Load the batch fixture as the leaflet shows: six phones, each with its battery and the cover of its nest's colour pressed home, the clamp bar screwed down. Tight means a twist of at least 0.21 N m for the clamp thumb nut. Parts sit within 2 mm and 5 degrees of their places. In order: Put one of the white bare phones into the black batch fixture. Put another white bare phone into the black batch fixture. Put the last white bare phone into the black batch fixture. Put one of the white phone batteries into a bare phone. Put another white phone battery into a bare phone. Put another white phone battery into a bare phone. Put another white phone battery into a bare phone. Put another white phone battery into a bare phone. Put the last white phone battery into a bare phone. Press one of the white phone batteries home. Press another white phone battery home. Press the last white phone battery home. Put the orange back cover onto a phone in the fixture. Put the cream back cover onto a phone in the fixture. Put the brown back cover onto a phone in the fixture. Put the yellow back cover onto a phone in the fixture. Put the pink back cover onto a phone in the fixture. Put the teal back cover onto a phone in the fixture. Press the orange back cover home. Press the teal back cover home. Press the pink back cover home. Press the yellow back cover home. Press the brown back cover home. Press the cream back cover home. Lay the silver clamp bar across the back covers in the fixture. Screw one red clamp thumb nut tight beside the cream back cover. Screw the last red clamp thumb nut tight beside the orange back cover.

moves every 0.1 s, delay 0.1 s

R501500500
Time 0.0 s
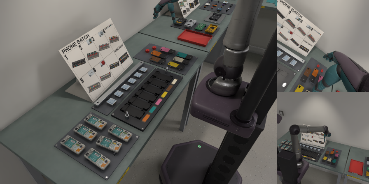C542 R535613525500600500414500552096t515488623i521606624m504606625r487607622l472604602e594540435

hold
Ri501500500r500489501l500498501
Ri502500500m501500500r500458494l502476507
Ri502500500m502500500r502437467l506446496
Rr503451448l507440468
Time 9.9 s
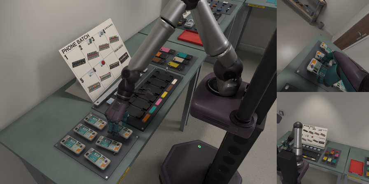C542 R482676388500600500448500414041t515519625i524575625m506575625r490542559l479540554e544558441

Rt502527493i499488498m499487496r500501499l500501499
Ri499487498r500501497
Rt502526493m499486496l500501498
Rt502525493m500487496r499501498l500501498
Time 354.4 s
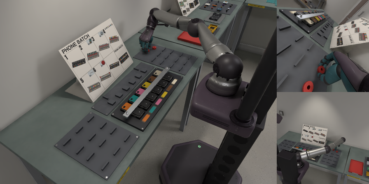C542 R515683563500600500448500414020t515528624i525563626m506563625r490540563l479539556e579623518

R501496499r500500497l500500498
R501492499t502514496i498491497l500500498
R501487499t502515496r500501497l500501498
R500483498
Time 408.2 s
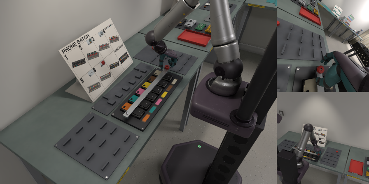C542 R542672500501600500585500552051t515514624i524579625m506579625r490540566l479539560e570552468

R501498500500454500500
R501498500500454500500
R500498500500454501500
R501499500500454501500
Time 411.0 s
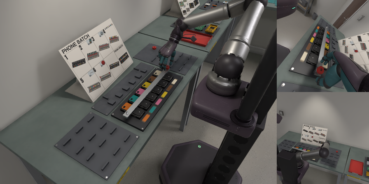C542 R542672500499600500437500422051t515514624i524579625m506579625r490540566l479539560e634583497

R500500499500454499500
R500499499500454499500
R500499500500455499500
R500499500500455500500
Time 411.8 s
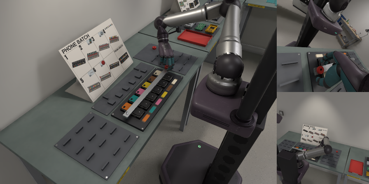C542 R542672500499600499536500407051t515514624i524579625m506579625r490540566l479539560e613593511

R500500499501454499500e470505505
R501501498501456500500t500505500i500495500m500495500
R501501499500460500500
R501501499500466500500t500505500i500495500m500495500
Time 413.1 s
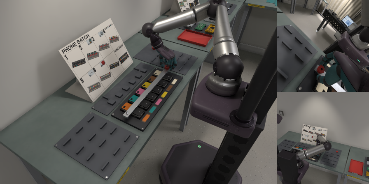C542 R542673500500600499593500464038t515520624i524573625m506573625r490540566l479539560e597594513

hold
Rt500505500i500495500m500495500
hold
Rt500505500i500495500m500495500
Rt500504500i500495500m500495500
Rt500504500i500495500m500495500
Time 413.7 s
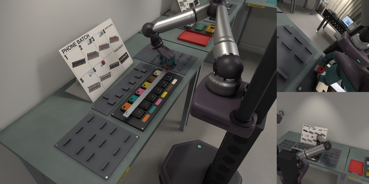C542 R542673500500600499593500464028t515525624i524568625m506569625r490540566l479539560e597594513

Rt500504500i500495500m500495500
Rt500499500i500500499m500495500
Rt500508498i499495499m500497499r500500499l500500499
Rt502520494i498490497m500492496r500500497l500500497
Rt502523493i498488497m500491496l501500497
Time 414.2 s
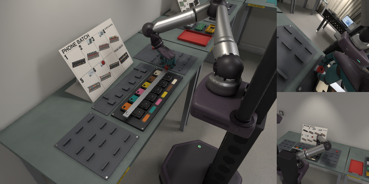C542 R542673500500600499593500464021t515528624i524565625m506564626r490540566l479539559e597594513

Rt502522493i499488496m499490495r500500497l501501497
Rr500500497l501501497
hold
Rm500490496r500500497l500500498
hold
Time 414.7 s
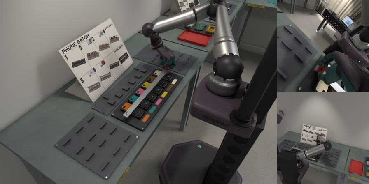C542 R542673500500600499593500464019t515529624i525564625m506563625r491540560l479540555e597594513

Rr500500497l500500498
hold
R501499500500503500500
R501499500500507500500r499501499l500501499
R501499500500512500500e505503502
R501499500501518500500
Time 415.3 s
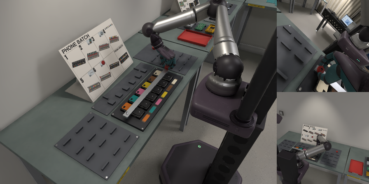C542 R542673500500600499592500462019t515529624i525564625m506563625r490540558l479540552e598594513

R501499499501523500500r500501499l500501499
R501499499500528500500
R501499499500531500500t504522493i497488497r500501499
R501499499500532500500t505526491i497487496m500488495r500502499
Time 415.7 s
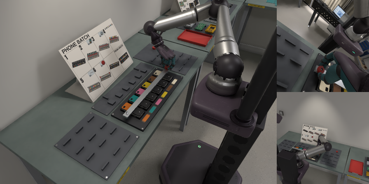C542 R542673500500600500581500441019t514529624i525563625m506563625r490541557l478542551e601595514

R501499499500532500500t505523492i497488496m500490496e520501498
R501499499500532500500t505526490i498487495m500488495
R501499499500532501500t505529489i498485495m499487495
R501499499500533501500t505531488m499486494
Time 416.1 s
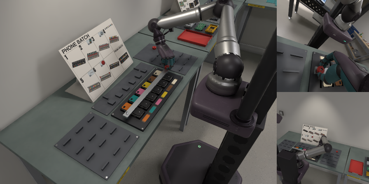C542 R542673500500600500555500416019t515529624i524563625m507563625r490543556l478542551e606595513

R501499499500533501500i497484495
R501499499500533500500
R501499499500532500500
R501499499500532500500e527496491
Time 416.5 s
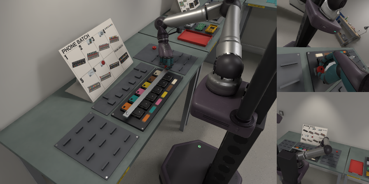C542 R542673500500600500520500402019t515529624i524563626m506563625r490543556l478542551e614593511

R501499499500532501500
R501499499500532501500
R501499499500532501500
R501500499500532500500
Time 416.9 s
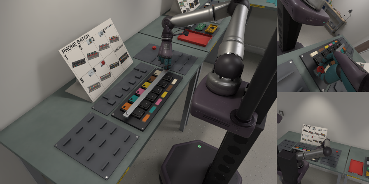C542 R542673500500600500484500401019t515529624i524563626m506563625r490543556l478542551e623591508

R501500499500533500500
R501500499500533500500
R501500499500533500500
R501500499500532501500
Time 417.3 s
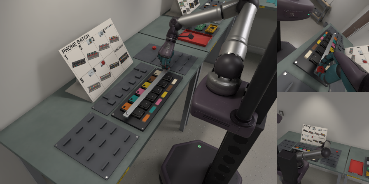C542 R542673501500600500449500414018t515529624i524563626m506563625r490543556l478542551e630587502

R501500499500532501500
R500500499501532500500
R500500499501532500500
R500500499501532500500
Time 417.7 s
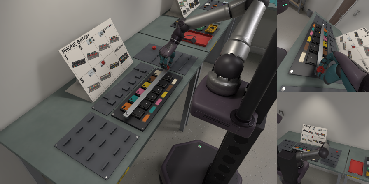C542 R542673501499600500422499438018t515529624i524563626m506563625r490543556l478542551e636581495

R500499499500532501500
R501499499500532500500
R500499499500532500500
R500500499500533500500
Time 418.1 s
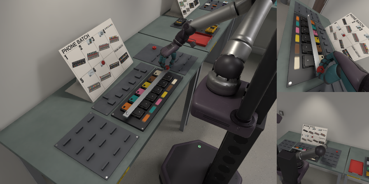C542 R542673501500600500405500470018t515529624i524563626m506563625r490543556l478542551e636572487

R500499499501533500500
R500499499501532500500
R500499499501532500500
R499500498500532500500
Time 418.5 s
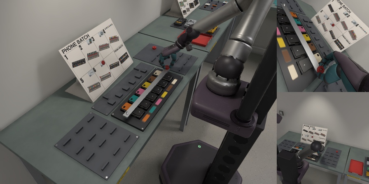C542 R542673501500600500400500507018t515529624i524563626m506563625r490543556l478542551e630561479

R499500498500532500500
R500500499500532500500
R500499499500532500500
R500499499500532500500
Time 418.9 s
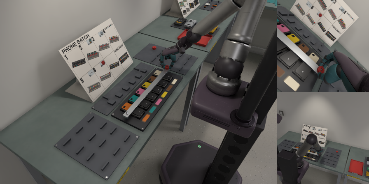C542 R542673500500600500409500542018t515529624i524563626m506563625r490543556l478542551e617551470

R499499499500532500500
R499499499501532500500e448486466
R499499499501532499500
R499499499501531499500
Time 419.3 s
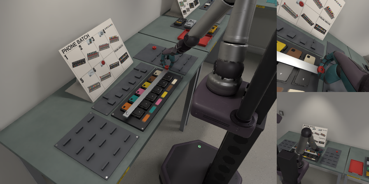C542 R542673500500600500430500572018t515529624i524563626m506563625r490543556l478542551e600544460

R499499500500531499500e470496483
R499499500500532500500t506531487i497484493m500487494
R500499500500532500500
R499499499500532500500
